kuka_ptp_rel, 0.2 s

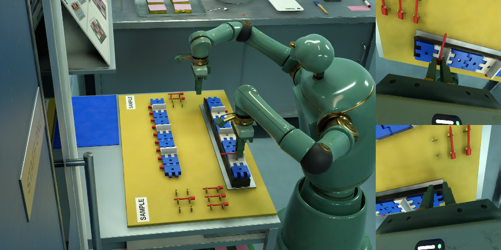R joints 136 30 -101 83 -106 117 7, 596 -159 98, -1 1 -100, 11 -99 -2, 22. L joints 141 58 -96 112 -114 129 16, 487 278 110, 1 1 -100, 11 -99 -1, 10. Torso joints 134. Base. Camera 754 1571 1083, -6 -83 -56, -100 5 4

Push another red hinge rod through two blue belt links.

R: PTP_REL {A1 -2.72, A2 -0.12, A3 -2.30, A4 -7.18, A5 -0.86, A6 -2.15, A7 -6.44}
L: PTP_REL {A1 -2.10, A2 -2.84, A3 5.84, A4 7.47, A5 4.09, A6 -1.11, A7 12.10}
L: GRIP(0.5)
